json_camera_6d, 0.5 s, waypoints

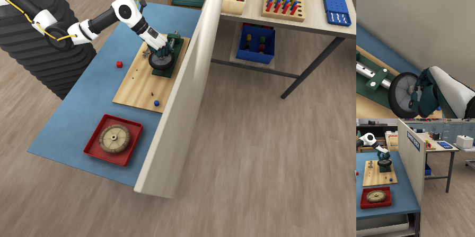R -80 -290 750, 2 46 89, 96 25 -15, 7, tips 18 31 107, 18 63 108, 7 43 72, -10 41 61, -22 40 57. Base. Camera 647, -2 -45 -89
{"arm": {"position": [-0.080, -0.290, 0.750], "rotation": [0.292, -0.852, 0.434, 0.956, 0.253, -0.147], "gripper": 0.007, "thumb": [0.018, 0.031, 0.107], "index": [0.018, 0.063, 0.108], "middle": [0.007, 0.043, 0.072], "ring": [-0.010, 0.041, 0.061], "little": [-0.022, 0.040, 0.057]}, "base": [0.000, 0.000, 0.000]}

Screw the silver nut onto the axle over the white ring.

{"arm": {"position": [-0.077, -0.292, 0.749], "rotation": [-0.647, -0.673, 0.357, 0.762, -0.582, 0.284], "gripper": 0.007, "thumb": [0.018, 0.031, 0.107], "index": [0.018, 0.063, 0.108], "middle": [0.007, 0.043, 0.074], "ring": [-0.010, 0.040, 0.066], "little": [-0.022, 0.040, 0.059]}, "base": [0.000, 0.000, 0.000]}
